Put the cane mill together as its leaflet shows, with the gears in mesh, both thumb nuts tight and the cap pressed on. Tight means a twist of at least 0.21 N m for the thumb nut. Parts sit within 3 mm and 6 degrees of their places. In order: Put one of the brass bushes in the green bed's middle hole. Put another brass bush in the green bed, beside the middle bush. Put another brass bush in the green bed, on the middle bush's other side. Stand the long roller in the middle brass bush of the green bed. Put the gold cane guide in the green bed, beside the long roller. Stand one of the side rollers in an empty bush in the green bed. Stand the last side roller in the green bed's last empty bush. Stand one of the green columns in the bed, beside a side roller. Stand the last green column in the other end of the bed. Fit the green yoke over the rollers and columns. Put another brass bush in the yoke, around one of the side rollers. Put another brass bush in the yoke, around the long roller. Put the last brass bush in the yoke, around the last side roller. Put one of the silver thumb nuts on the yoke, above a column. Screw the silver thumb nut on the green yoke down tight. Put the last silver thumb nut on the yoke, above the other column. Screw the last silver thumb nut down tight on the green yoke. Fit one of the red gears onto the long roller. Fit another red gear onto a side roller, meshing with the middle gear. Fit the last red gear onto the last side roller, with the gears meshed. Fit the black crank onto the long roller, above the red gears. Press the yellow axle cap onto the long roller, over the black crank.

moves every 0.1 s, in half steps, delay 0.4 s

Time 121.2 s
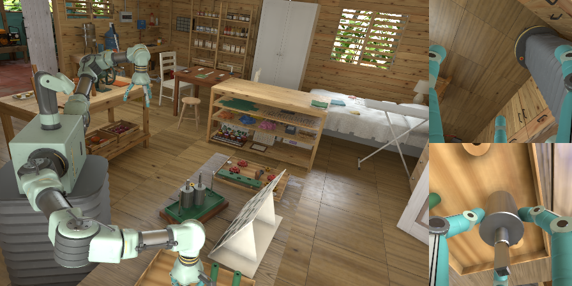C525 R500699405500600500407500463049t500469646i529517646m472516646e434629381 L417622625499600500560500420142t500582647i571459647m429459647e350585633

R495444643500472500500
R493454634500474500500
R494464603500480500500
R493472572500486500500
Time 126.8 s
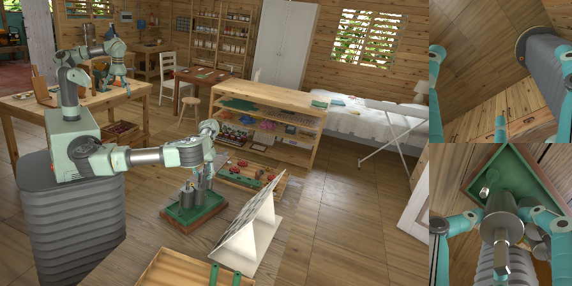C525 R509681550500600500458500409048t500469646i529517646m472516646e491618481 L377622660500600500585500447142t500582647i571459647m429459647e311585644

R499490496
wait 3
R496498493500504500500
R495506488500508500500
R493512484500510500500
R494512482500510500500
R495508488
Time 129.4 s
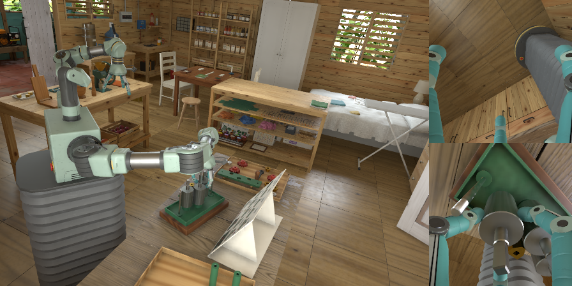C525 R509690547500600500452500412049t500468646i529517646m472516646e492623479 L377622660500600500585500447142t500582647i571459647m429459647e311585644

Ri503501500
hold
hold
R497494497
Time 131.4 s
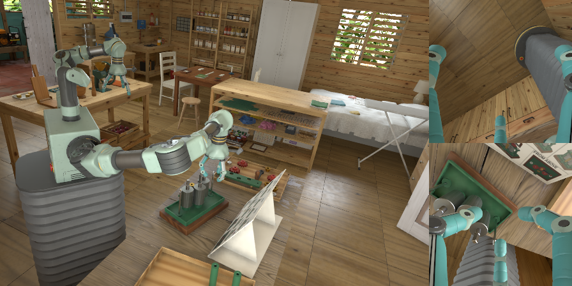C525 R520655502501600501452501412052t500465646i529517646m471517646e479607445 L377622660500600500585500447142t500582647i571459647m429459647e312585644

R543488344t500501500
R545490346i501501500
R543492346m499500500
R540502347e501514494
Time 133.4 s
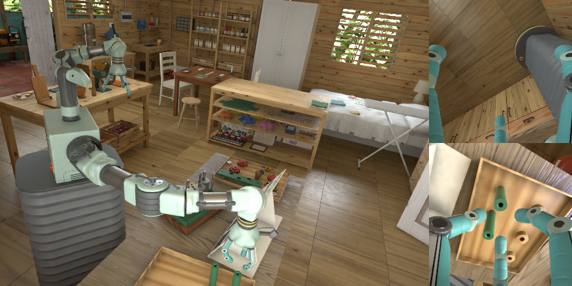C525 R541681424501600500452501412043t500470647i526515646m475515647e470625424 L377622660500600500585500447142t500582647i571459647m429459647e312585644

hold
R495496503
hold
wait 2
R498522500
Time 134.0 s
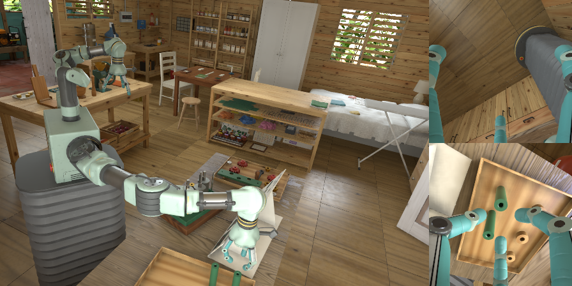C525 R541681425501600500452500412043t500470647i526515646m475515647e470625424 L377622660500600500585500447142t500582647i571459647m429459647e312585644

R498548500
R499574498
R500578498
R500568500
R498548500
R498524501
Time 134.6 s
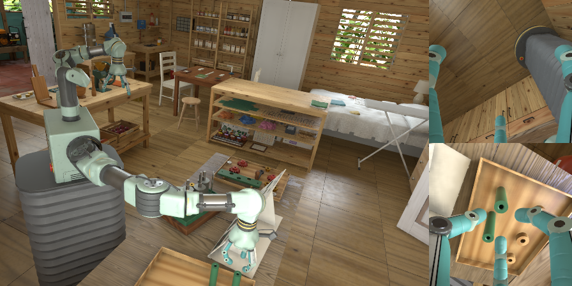C525 R541684425501600500452500412043t500470647i526515646m475515647e470626424 L377622660500600500585500447142t500582647i571459647m429459647e312585644

hold
hold
hold
hold
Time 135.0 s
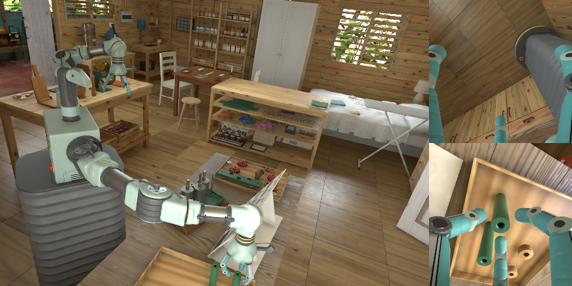C525 R542697424500600500452500412043t500470647i526515646m475515647e471631424 L377622660500600500585500447142t500582647i571459647m429459647e312585644

Rt500505500i497498500m504498500
Rt500506500i496498500m504497500
Rt500506500i496498500m504497500
Rt500506500i496498500m504497500
Rt500506500i496498500m504498500
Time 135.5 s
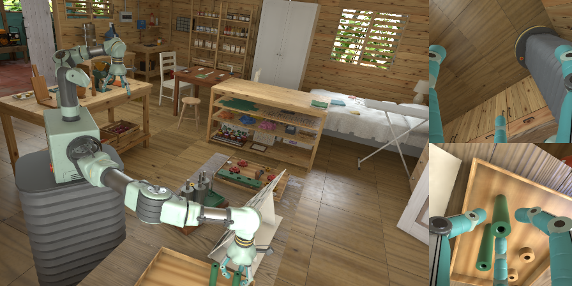C525 R542699424501600500452500412043t500471647i526515646m475515647e471632424 L377622660500600500585500447142t500582647i571459647m429459647e312585644

Rt500506500i496498500m505498500
Rt500506500i496498500m505498500
Rt500500499i496498500m505497500
Rt500502499i499499500m501499499
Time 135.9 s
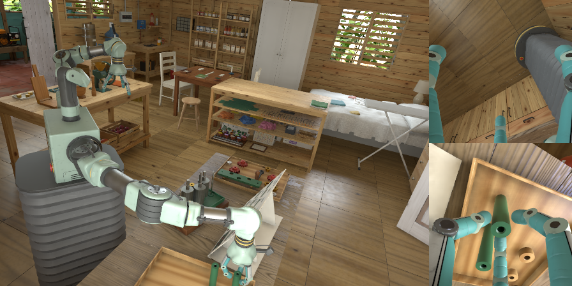C525 R542699424501600500452500412030t500479647i521512646m480511647e471632424 L377622660500600500585500447142t500582647i571459647m429459647e312585644

Rt500508496i492495496m508495495
R496494499t500515493i485491491m515491491
R496478501t500518491i480489488m520488488
R493454503
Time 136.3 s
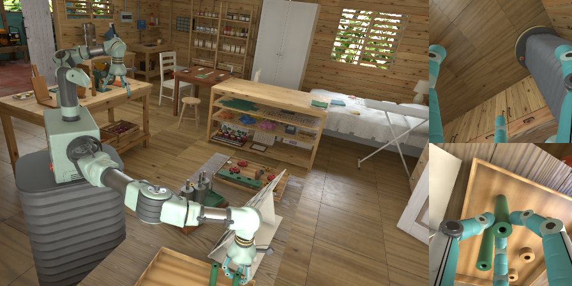C525 R542699425501600500452501412023t500482647i518511647m483510647e471632424 L377622660500600500585500447142t500582647i571459647m429459647e312585644

R493420511t500516492
R489390520500502500500
R488362534i482488489
R485344546500504500500
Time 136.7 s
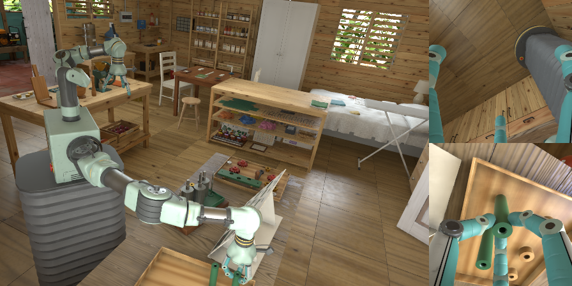C525 R542696424501600500452500412019t500485646i517510646m485509646e471631423 L377622660499600500585500447142t500582647i571459647m429459647e312585644

R485338554500504500500
R485340562500506502500
R486344569500506502500
R486348579500506502500
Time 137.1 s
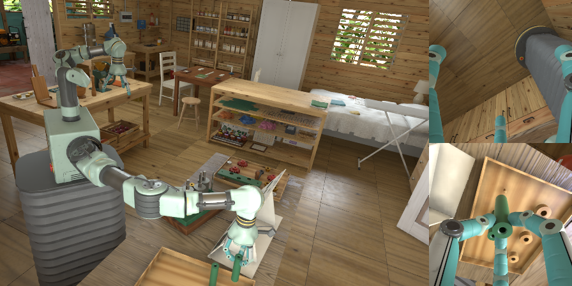C525 R541678428501600500451501413019t500485646i517510646m485509646e470626423 L377622660500600500585500447142t500582647i571459647m429459647e312585644

R482368594500508500500
R478398612498508500500
R475444634500510500500
R471480647500512500500
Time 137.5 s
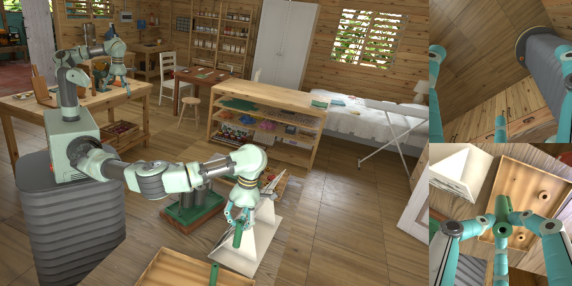C525 R539651439501600501448501415019t500485646i517510646m485510646e471613428 L377622660500600500585500447142t500582647i571459647m429459647e312585644

R470506655500514502500
R469514657500514500500
R470514661502512500500
R470514663502512500500
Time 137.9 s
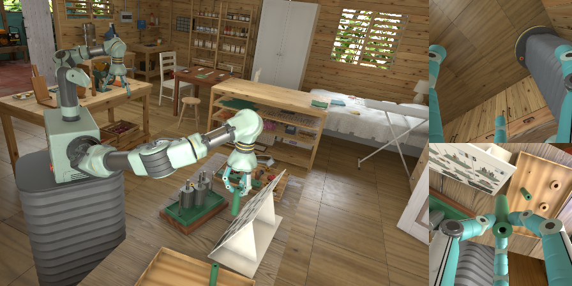C525 R535635460501600500443501418019t500485646i517510646m485510646e472601437 L377622660500600500585500447142t500582647i571459647m429459647e312585644

R472512664502514500500i480489489m518487489
R472512664502514500500
R472510664502514499500
R470508663502512500500
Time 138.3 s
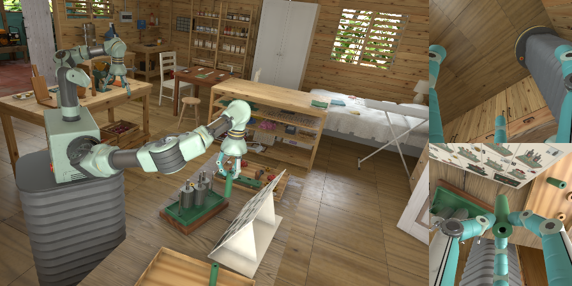C525 R531638489501600499437500423019t500485646i517510646m485510646e477602445 L377622660499600500585500447142t500582647i571459647m429459647e312585644

R466510661502512500500
R465514656502512500500
R469522647500512498500
R475528632500512498500
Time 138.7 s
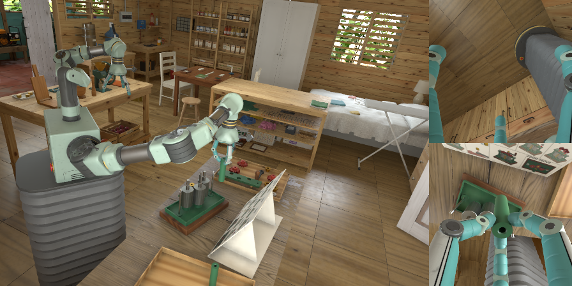C525 R526640519501600500430500428019t500485646i517510646m484509646e484603462 L377622660500600500585500447142t500582647i571459647m429459647e312585644

R483538589
R491544545
R498534510
hold
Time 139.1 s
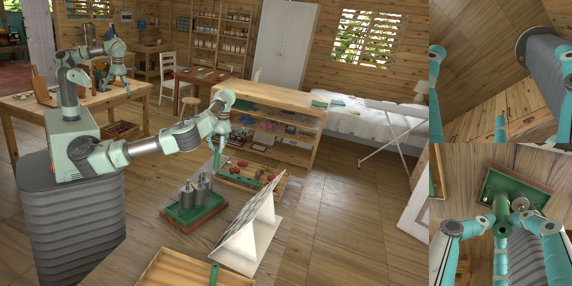C525 R521644547501600499425500434019t500485646i516510646m484509646e487604485 L377622661500600500585500447142t500582647i571459647m429459647e312585644

Ri482488489m519489489
hold
hold
hold
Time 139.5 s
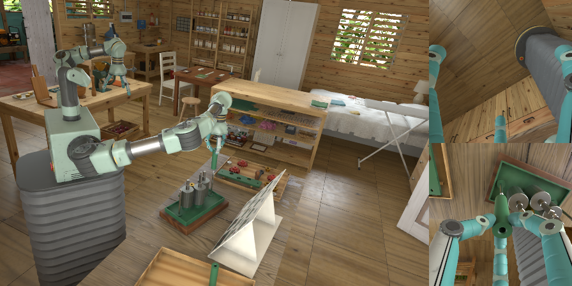C525 R519652556501600499423500436019t500485646i516510646m484509646e488608495 L377622661500600500585500447142t500582647i571459647m429459647e311585644

hold
R499496494
R500498492
hold
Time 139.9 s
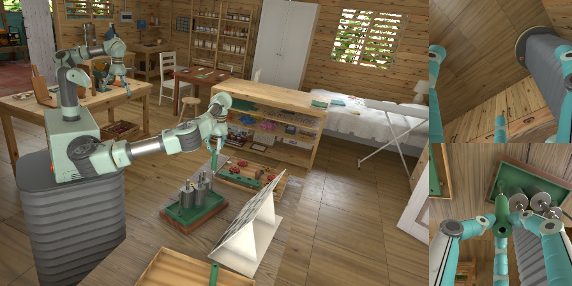C525 R519652556501600500424500436019t500485646i517510646m485509646e488609495 L377622660500600500585500447142t500582647i571459647m429459647e311585644

hold
hold
R500502498500500502500
R505508497
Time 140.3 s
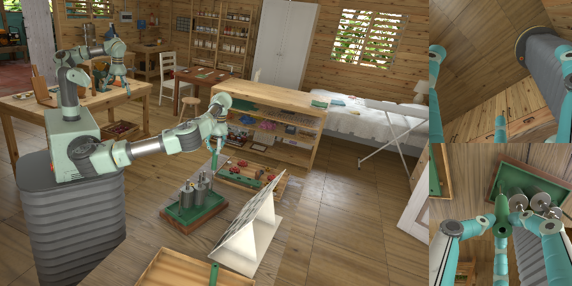C525 R519652556501600500424500436019t500485646i517510646m485509646e488609494 L377622661500600500585500447142t500582647i571459647m429459647e311585644

R505512497
R503512497500502502500
R499512496
R497510495
R497506495
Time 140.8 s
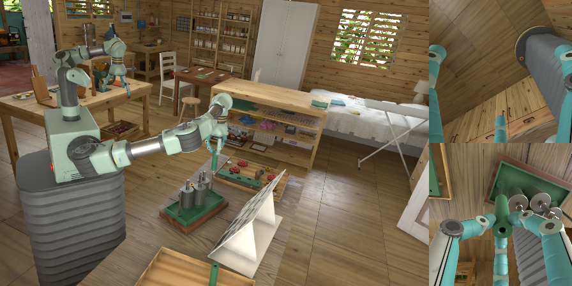C525 R520653556500600499424500435019t500485646i517510646m485509646e488609495 L377622661500600500585500447142t500582647i571459647m429459647e311585644

hold
hold
Rt500515493i481487488m518487488
hold
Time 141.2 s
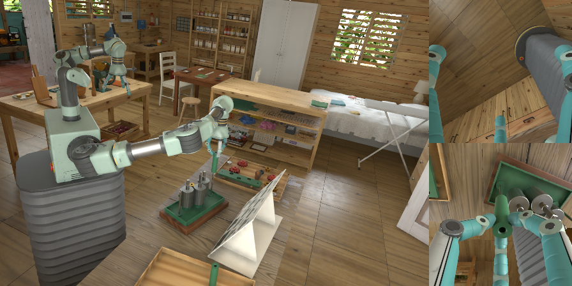C525 R520656556499600499423499436019t500485646i517510646m485509646e489611495 L377622661500600500585500447142t500582647i571459647m429459647e311585644

R499498498
R497512497
R497528497
R499546496
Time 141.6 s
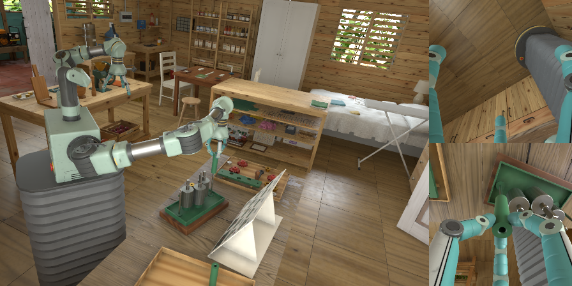C525 R520656556499600499423499436019t500484646i517510646m485509646e489611495 L377622661500600500585500447142t500582647i571459647m429459647e311585644

R499558496
R499568496
R499576498
R499582498
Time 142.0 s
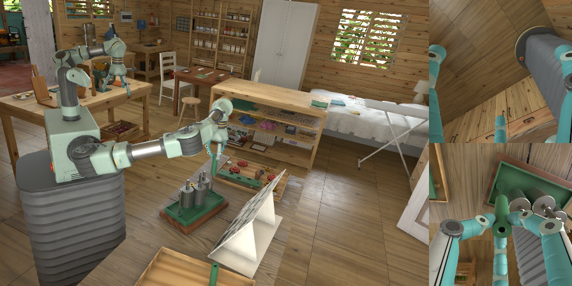C525 R520660556499600499423499436019t500484647i517509646m485509646e489613494 L377622661500600500585500447142t500582647i571459647m429459647e311585644

R499584496
R499576496
R499562498
R500542498e500538500
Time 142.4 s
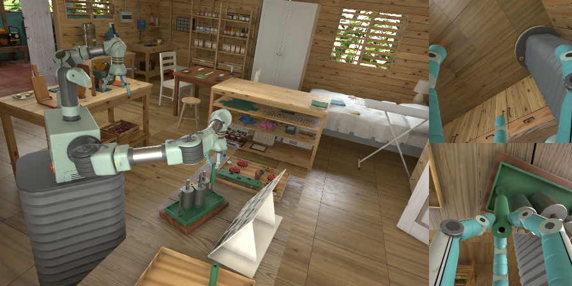C525 R520672556499600499423499436019t500484647i517509646m485509646e491621493 L377622661500600500585500447142t500582647i571459647m429459647e311585644

R500526498t500512494i486491492m514491492
R501512496t500504499i495497498m505497498
Rt500499500i501500500m499500500
R499498498t500497500i502500500m499501500
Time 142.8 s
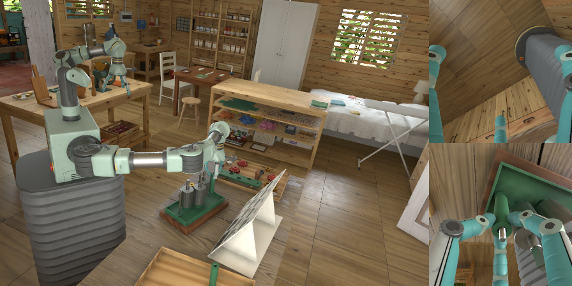C525 R520686556499600499423499436019t500484646i517510646m484509646e492630492 L377622661500600500585500447142t500582647i571459647m429459647e312585644

Rt500496500i503501500m498501500
Rt500496500i503501500m497501500
Rt500493500i506503500m495503500
Ri504502500
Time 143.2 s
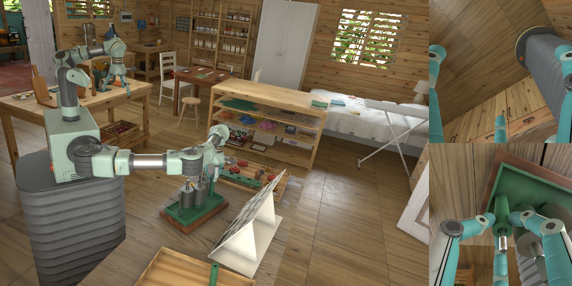C525 R520689556499600499423499436023t500483647i518511646m483510647e492633492 L376622661500600500585500447142t500582647i571459647m429459647e312585644

Ri501501500m498501500
hold
R499494496
R499480496
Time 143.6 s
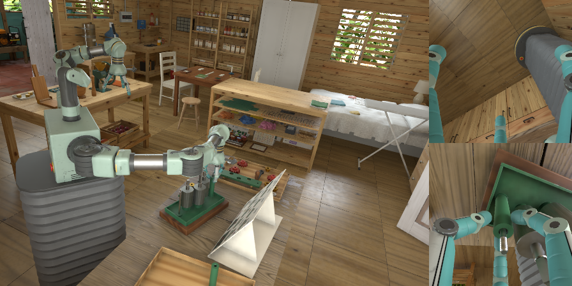C525 R520689556499600499423499436033t500477647i522513646m479512646e492633492 L377622661500600500585500447142t500582647i571459647m429459647e312585644

R497462495
R496434491
R499414477500502500500
R512412441500510500500
R523428403500516500500
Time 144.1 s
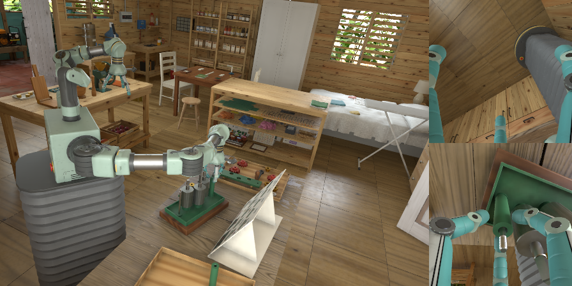C525 R520687556499600499423499436036t500474647i522513646m478513646e492632492 L377622661500600500585500447142t500582647i571459647m429459647e312585644

R531472376502522500500
R535514369502524499500
R536544375500522500500
R532550388500520500500t500496500i504502500m496502500
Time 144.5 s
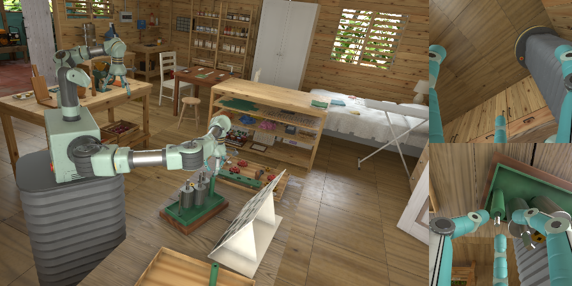C525 R521675552499600499422499437035t500474647i522513646m478513646e492624489 L377622661500600500585500447142t500582647i571459647m429459647e312585644

R525540413500516500500
R515528438500512500500m497502500
R506512466
hold
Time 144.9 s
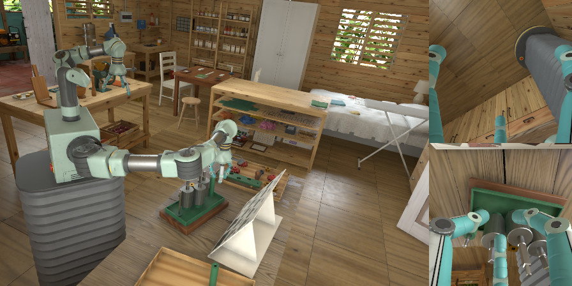C525 R527675530500600500414500449035t500474647i522513646m478513646e491625470 L377622660500600500585500447142t500582647i571459647m429459647e312585644

hold
hold
hold
hold
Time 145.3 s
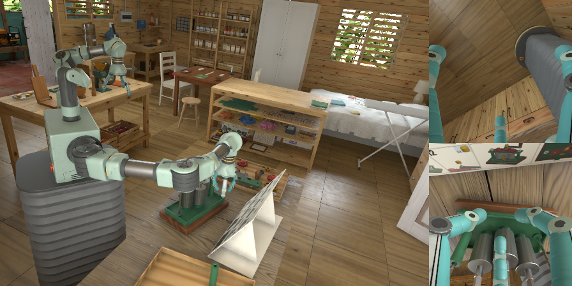C525 R530681517499600500410500456044t500470647i526515646m474515647e490629460 L377622660500600500585500447142t500582647i571459647m429459647e312585644

R499498498 B499499495
B497498482
B495495463
B493493448
B491492440
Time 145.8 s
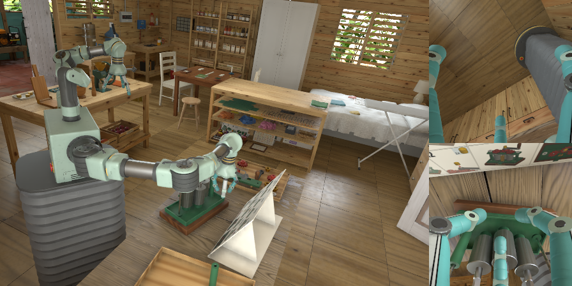C525 R531681518499600500410500456044t500470647i526515646m474515647e490629460 L377622660500600500585500447142t500582647i571459647m429459647e312585644

B491492440
B492493448
B495495464
B498498483
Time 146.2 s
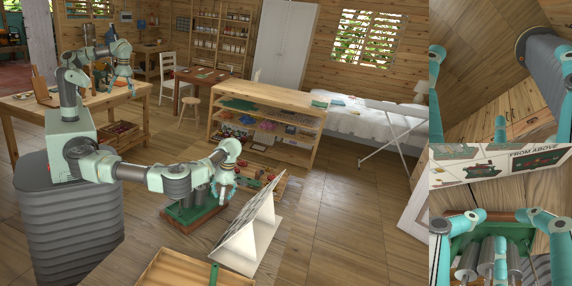C525 R528681496500600500406500466044t500470647i526515646m474515647e479629440 L391622656500600499578500438142t500582647i571459647m429459647e327585646

R498496510498500500500
hold
hold
R497496495
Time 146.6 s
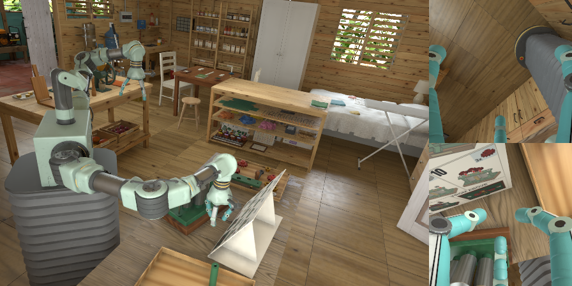C525 R522681471500600501402500479044t500470647i526515646m474515647e469629426 L406622646499600500570501428142t500582647i571459647m429459647e339585647

hold
hold
hold
hold
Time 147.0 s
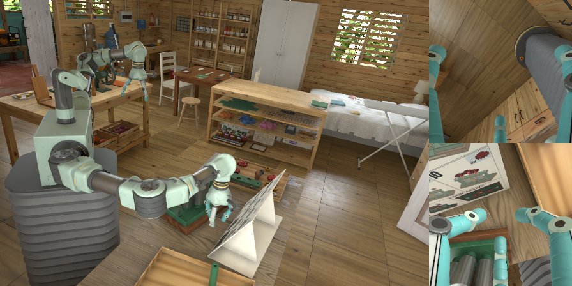C525 R522681472500600500402499479044t500470647i526515646m474515647e468629426 L407623648499600500569500428142t500582647i571459647m429459647e340585647

hold
R498488483500502500500
R497478460500504500500
R499460428500508498500
